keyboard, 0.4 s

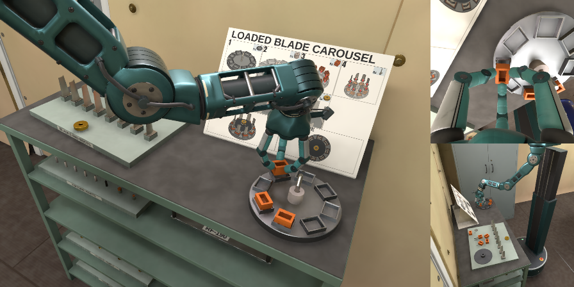R 166 461 558, -1 100 0, -23 0 -97, 25, tips 0 -21 152, 19 11 151, -17 10 151. Base. Camera 523, 2 59 80, 100 -4 0

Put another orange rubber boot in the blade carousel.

> d4 f2 s1 x14
